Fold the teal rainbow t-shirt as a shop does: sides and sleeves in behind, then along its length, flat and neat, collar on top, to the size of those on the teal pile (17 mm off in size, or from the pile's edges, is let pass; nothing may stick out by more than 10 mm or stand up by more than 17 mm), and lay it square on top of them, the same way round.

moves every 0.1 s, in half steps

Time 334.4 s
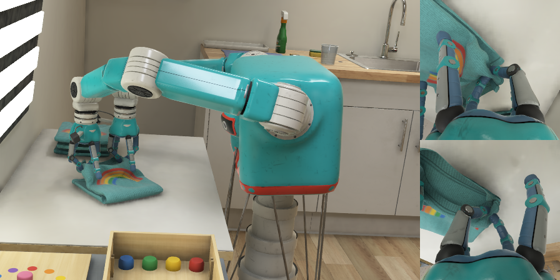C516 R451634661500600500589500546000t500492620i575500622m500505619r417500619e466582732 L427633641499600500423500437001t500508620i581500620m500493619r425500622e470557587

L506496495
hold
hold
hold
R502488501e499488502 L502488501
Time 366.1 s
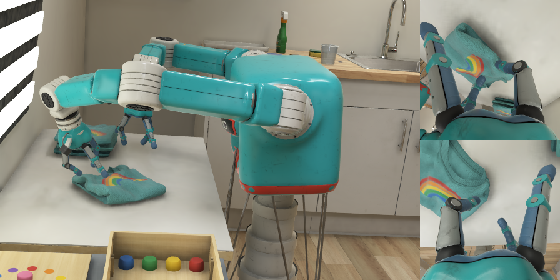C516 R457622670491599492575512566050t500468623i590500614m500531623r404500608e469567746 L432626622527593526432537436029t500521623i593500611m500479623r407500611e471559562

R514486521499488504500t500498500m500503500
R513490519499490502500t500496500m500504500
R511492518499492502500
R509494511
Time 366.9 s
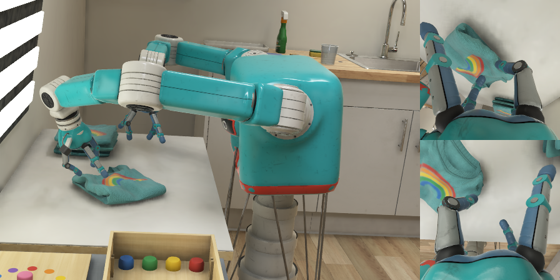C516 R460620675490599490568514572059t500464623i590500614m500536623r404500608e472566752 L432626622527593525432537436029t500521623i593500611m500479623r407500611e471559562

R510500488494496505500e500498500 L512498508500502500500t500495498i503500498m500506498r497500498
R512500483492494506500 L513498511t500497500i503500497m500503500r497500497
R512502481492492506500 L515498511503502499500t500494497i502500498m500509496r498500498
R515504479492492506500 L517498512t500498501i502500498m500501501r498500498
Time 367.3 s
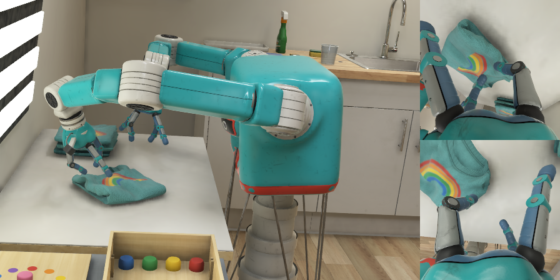C516 R462620672487598485564520574059t500464623i590500614m500536623r404500608e472566752 L434626624528593526432538438020t500517622i595500609m500484622r405500609e471559562

R515506478491492508500t500502500i506500495m500499500 L517502512501502498500t500496498i501500500m500506497r499500500
R516506476489490509500t500501500i504500497 L519502514t500488494i496500503m500517491r504500503
R516508476489490509500t500501500i505500495 L521504515501502498500t500497501i500500499m500502501r501500500
R516508476489490509500 L519504512503504499500t500501503i501500499m500497504r499500499
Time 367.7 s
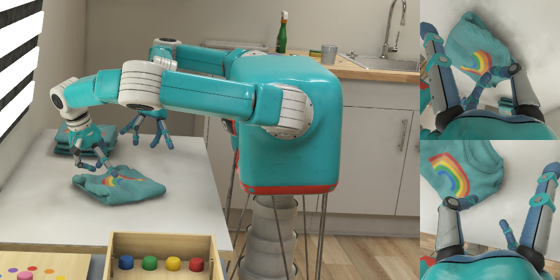C516 R465622667483596477559528576057t500465623i593500611m500535623r404500608e471569751 L438627626529592526431539438001t500509619i593500611m500494617r407500611e471559562

R517510474487490508500i503500497 L517506512t500503504m500495506
R514512475487490508500i502500498 L517506512503502499500t500498501m500500502
R513512477489488509500i502500498 L517508512501504498500t500495500m500504500
R513514477487488508500 L515512511t500495500m500505500
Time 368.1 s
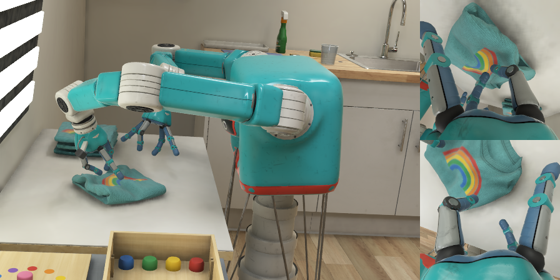C516 R468625660479592466549540577057t500465623i593500612m500535623r404500608e471574750 L442629629531591526430541441005t500509623i594500610m500490623r406500610e471560562

R512514476487488508500i502500498 L515516511503502499500t500495500m500505500
R512514476487488508500i504500496 L512518510503502499500t500495500m500505500
R512514476485490508500 L508520507t500494497i501500499m500509495r499500499
R510516482486490506500 L505520504t500485490i499500501m500523484r501500501
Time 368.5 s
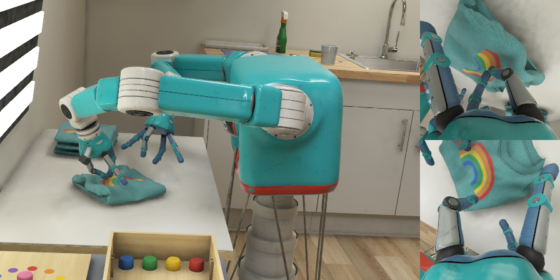C516 R470629655477586455540551576057t500465623i592500612m500535623r404500608e472580750 L444634631532591527430542442000t500504623i594500610m500494624r405500610e471563563

R507516483487490507500 L504518501t500490494i493500506m500516490r507500506
R504518487490492505500 L502518501t500497498i493500506m500506497r507500506
R502520492492494504500 L502518501t500487492i496500503m500520487r505500503
R499522496 L502516501t500477482m500533471e498508506
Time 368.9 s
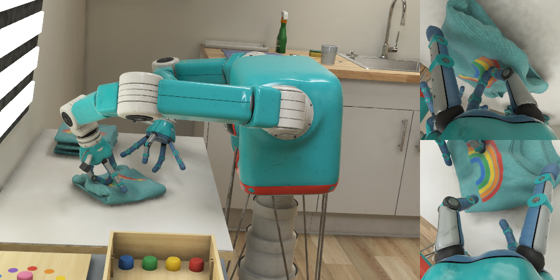C516 R471633652477581447533558574057t500465623i592500612m500535623r404500608e473586752 L444639631532591527430542442000t500504623i588500616m500496623r413500616e470566564

R497524497 L503512499t500472476i499500500m500537461r501500500e498504506
R499514497 Li499500500e499502502
L502500501r499500499
Li501500499
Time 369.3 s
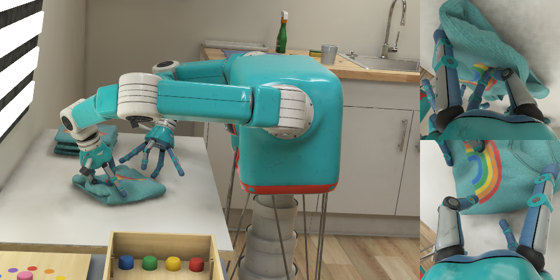C516 R471637651477581446533559574057t500465623i592500612m500535623r404500608e474588751 L444640631532591527430542442000t500503622i583500619m500496623r417500619e470566564

R500498500
Lr497500498
L500500500i503500498
L500504500
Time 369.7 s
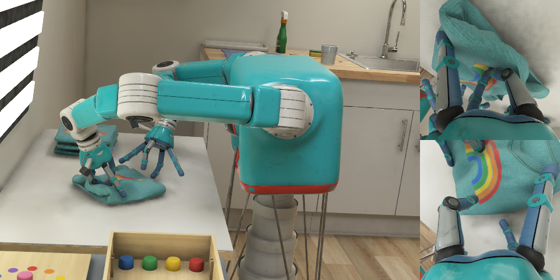C516 R470637651476581446533559574057t500465623i592500612m500535623r404500608e474588751 L444641631532591527430542442000t500503622i581500620m500496623r419500620e470566564

R497496495 L503504499
R492496491 L503504499
R487498488
R483498486 L502500501
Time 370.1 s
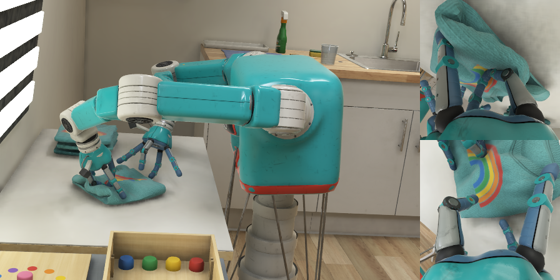C516 R469636650476581446533559574057t500465623i592500612m500535623r404500608e473588750 L444642631532591527430542442000t500502622i582500620m500496623r418500619e470567564

R482498484
R481496481
R478496483
R480496483
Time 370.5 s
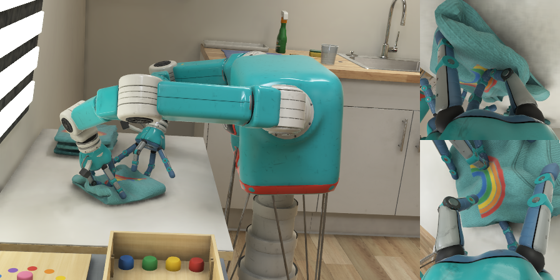C516 R465637646476581447533558574057t500465623i592500612m500535623r404500608e471587746 L444642631532591527430542442000t500502622i582500620m500496623r418500619e470567565

R482496484
R484496484
R485496487
R490496491
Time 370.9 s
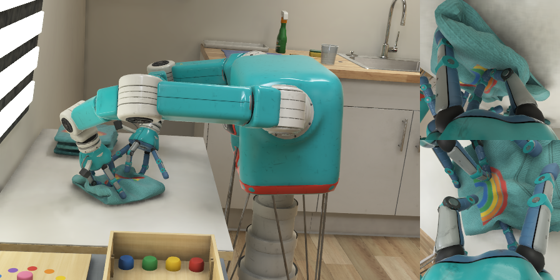C516 R460636643477581447533558574057t500465623i592500612m500535623r404500608e470587743 L444642631532591527430542442000t500502622i582500619m500496623r418500619e470567565

R498492499
R508490507
R515490511
R519492514
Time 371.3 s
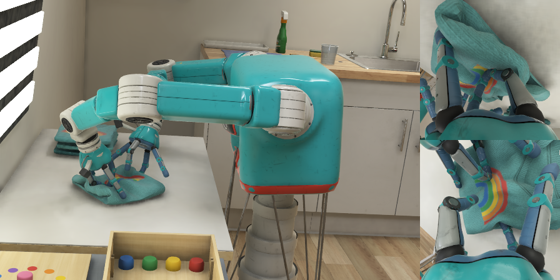C516 R461635643476581446533559574057t500465623i592500612m500535623r404500608e470586744 L444642631532591527430542442000t500502622i582500619m500496623r418500619e470567565

R520494517
R522496517
R524494518
R524494518
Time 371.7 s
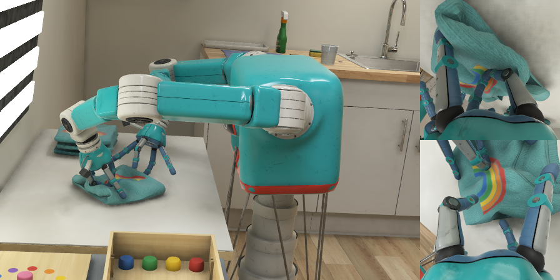C516 R466634647476581446533559574057t500465623i592500612m500535623r404500608e471586748 L444642631532591527430542442000t500502622i582500619m500496623r418500619e470567565

R520492517
R519490514
R517490512
R514490509
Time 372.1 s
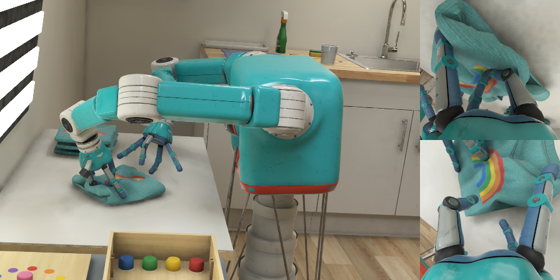C516 R470633650476581446533559574057t500465623i592500612m500535623r404500608e473585751 L444642631532591527430542442000t500502622i582500619m500496623r417500619e470567565

R507494504
R504496501
hold
hold
hold
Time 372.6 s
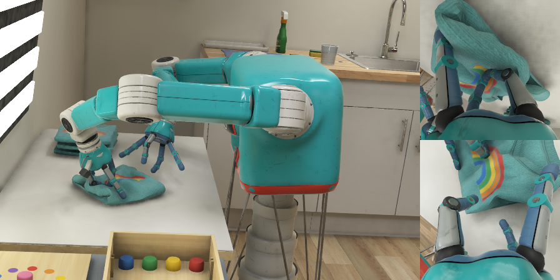C516 R470632651476581446533558574057t500465623i592500612m500535623r404500608e473585751 L444642631532591527430542442000t500502622i583500619m500496623r417500619e470567565

R497494501503502499500t500502500m500497500
R494490500505506497500t500506499i504500497m500492499r501500501
R492488500506508495500t500504500m500497500r501500500
R490488499508510496500t500506499m500493499
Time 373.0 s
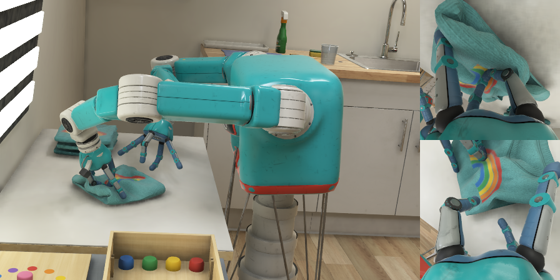C516 R469631651476583450537556575048t500469623i594500610m500530623r404500609e472583750 L444642631532591527430542442000t500502622i583500619m500496623r417500619e470567565

R489488501510510495500t500515495i499500500m500480493r503500502
R487490500510512495500t500505500i501500499m500496500r498500499 L502498501
R487490500510512495500t500502502m500499502r498500499 L502490501
R488490498511512493500t500502500i501500500m500497500r500500501 L503482499499502502500
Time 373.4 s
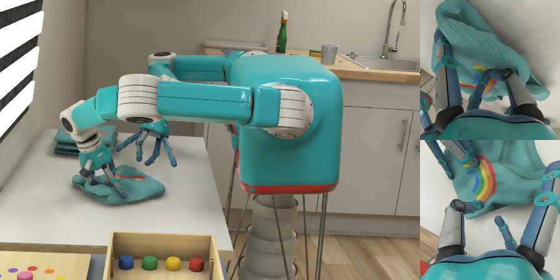C516 R466630651476588458545548575032t500477622i596500609m500522622r404500608e470579745 L444641631532591527430542442000t500502622i583500619m500496623r417500619e470566565

R488492498511514491500t500514493i495500504m500480490r504500503 L501474498
R488492498513514493500t500504500i500500499m500498501r500500499 L501472498497500503500
R486494498513516493500t500499503i502500498m500502504r498500498 L501472496
R487494496513516492500t500500504m500502505r497500498 L502476494496500505500
